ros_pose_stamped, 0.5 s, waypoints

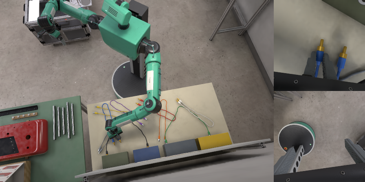R 347 -434 375, 0 0 -100, 0 -100 0, 110. L 705 324 15, 19 36 -91, 88 -47 0, 15. Base. Camera 729 568 1546, -28 -21 -94, -53 84 -3
right_pose: {position: {x: 0.3473, y: -0.4343, z: 0.3747}, orientation: {x: -1.000, y: 0.000, z: 0.000, w: 0.001}}
right_gripper: {position: 0.1100}
left_pose: {position: {x: 0.7049, y: 0.3240, z: 0.0152}, orientation: {x: -0.839, y: -0.503, z: -0.179, w: 0.106}}
left_gripper: {position: 0.0147}
base: {forward: 0.0000, left: 0.0000, turn_left: 0.000}

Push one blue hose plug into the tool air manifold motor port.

right_pose: {position: {x: 0.3472, y: -0.4344, z: 0.3748}, orientation: {x: -1.000, y: 0.000, z: 0.000, w: 0.001}}
left_pose: {position: {x: 0.7045, y: 0.3260, z: 0.0370}, orientation: {x: -0.845, y: -0.492, z: -0.184, w: 0.102}}
left_gripper: {position: 0.0000}
base: {forward: 0.0002, left: 0.0001, turn_left: 0.000}
